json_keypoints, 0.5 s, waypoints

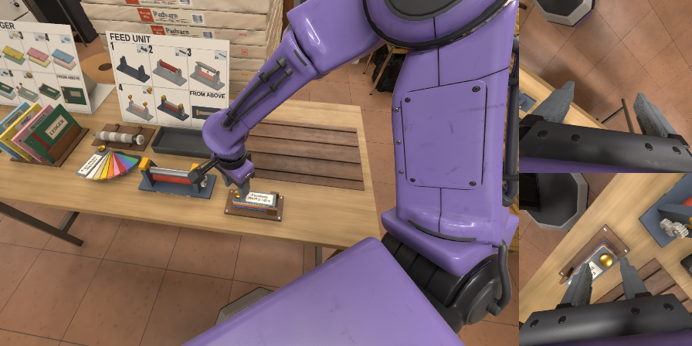R 412 -116 98, -1 0 -100, 94 35 -1, 45. L 371 416 253, 0 0 -100, 0 100 0, 94. Base. Head -27 56. Camera 113 -32 617, 50 -25 -83, -45 -89 0
{"right": {"points": [412.5, -116.0, 217.7, 381.6, -127.7, 97.9, 442.1, -105.2, 97.5]}, "left": {"points": [371.0, 416.0, 373.3, 371.1, 473.0, 253.3, 371.0, 359.0, 253.3]}, "base": [0.0, 0.0, 0.000], "head": [-0.471, 0.979]}

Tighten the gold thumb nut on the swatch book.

{"right": {"points": [411.9, -116.8, 287.1, 358.0, -137.3, 167.4, 464.7, -97.2, 166.8]}, "left": {"points": [371.0, 416.0, 373.3, 371.2, 473.0, 253.3, 371.1, 359.0, 253.3]}, "base": [0.3, 0.0, 0.001]}
